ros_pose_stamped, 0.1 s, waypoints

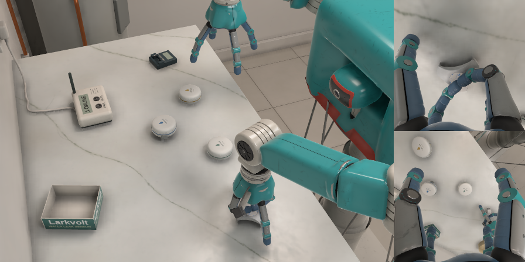R 401 -121 251, 0 0 -100, 0 100 0, 126, tips 0 -73 123, 72 0 123, 0 72 123, -72 0 123. L 441 149 20, -1 1 -100, 100 0 -1, 0, tips 0 6 107, 77 0 121, 0 -5 107, -79 0 120. Camera 741 640 811, -24 -67 -70, -94 34 0
right_pose: {position: {x: 0.4008, y: -0.1213, z: 0.2514}, orientation: {x: 0.000, y: -1.000, z: 0.000, w: 0.001}}
right_gripper: {position: 0.1261}
right_thumb: {thumb_x: 0.0000, thumb_y: -0.0725, thumb_z: 0.1232}
right_index: {index_x: 0.0724, index_y: 0.0000, index_z: 0.1233}
right_middle: {middle_x: 0.0000, middle_y: 0.0724, middle_z: 0.1233}
right_ring: {ring_x: -0.0724, ring_y: 0.0000, ring_z: 0.1233}
left_pose: {position: {x: 0.4409, y: 0.1486, z: 0.0200}, orientation: {x: -0.708, y: -0.706, z: 0.001, w: 0.005}}
left_gripper: {position: 0.0000}
left_thumb: {thumb_x: 0.0000, thumb_y: 0.0058, thumb_z: 0.1071}
left_index: {index_x: 0.0774, index_y: 0.0000, index_z: 0.1206}
left_middle: {middle_x: 0.0000, middle_y: -0.0048, middle_z: 0.1068}
left_ring: {ring_x: -0.0787, ring_y: 0.0000, ring_z: 0.1203}

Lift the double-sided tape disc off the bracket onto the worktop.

right_pose: {position: {x: 0.4006, y: -0.1211, z: 0.2516}, orientation: {x: 0.000, y: -1.000, z: 0.000, w: 0.001}}
left_pose: {position: {x: 0.4409, y: 0.1490, z: 0.0250}, orientation: {x: -0.706, y: -0.708, z: 0.002, w: 0.008}}
left_gripper: {position: 0.0013}
left_thumb: {thumb_x: 0.0000, thumb_y: 0.0098, thumb_z: 0.1111}
left_index: {index_x: 0.0964, index_y: 0.0000, index_z: 0.1086}
left_middle: {middle_x: 0.0000, middle_y: -0.0098, middle_z: 0.1108}
left_ring: {ring_x: -0.0967, ring_y: 0.0000, ring_z: 0.1083}
